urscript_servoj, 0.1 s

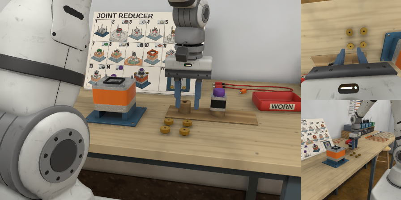R joints 21 17 118 0 45 -21, 470 -157 64, -1 0 -100, 0 100 0, 36. Torso joints 405. Base. Camera -222 -220 334, 91 21 -35, 22 -97 -1
servoj([0.3640, 0.3008, 2.0671, -0.0035, 0.7802, -0.3644])
rq_move(171)
set_torso([0.405])
set_base([0.000, 0.000, 0.0000])

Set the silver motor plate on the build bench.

servoj([0.3474, 0.2549, 2.0520, -0.0030, 0.8416, -0.3483])
rq_move(78)
